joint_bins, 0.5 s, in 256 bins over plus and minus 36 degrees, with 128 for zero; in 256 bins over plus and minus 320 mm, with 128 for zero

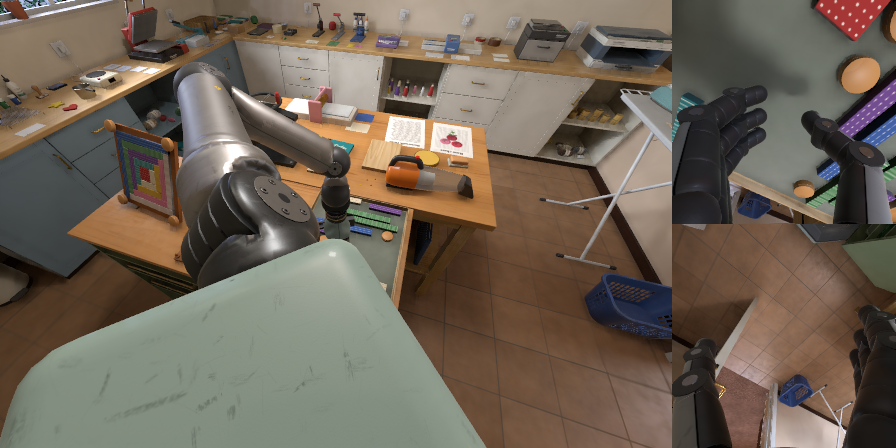R joints -3 135 20 123 -72 44 50, 390 -357 443, 0 0 -100, 0 100 0, 126, tips 0 -75 145, 23 74 147, 0 74 147, -23 74 147. L joints 44 96 -79 125 -57 -11 10, 269 437 73, -2 -8 -100, 26 96 -9, 32, tips 0 26 145, 23 -24 147, 0 -24 147, -23 -24 147. Torso joints 866. Base. Head 64 52. Camera 84 68 727, 27 55 -79, 90 -44 0

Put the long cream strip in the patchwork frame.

128 128 128 129 128 128 128 255 128 128 128 128 128 128 128 128 128 128 128 128 155 41 125 132 67 89 132 65 128 128 128 128 128 128 128 128 128 128 128 128 128 128 128 128 128 128
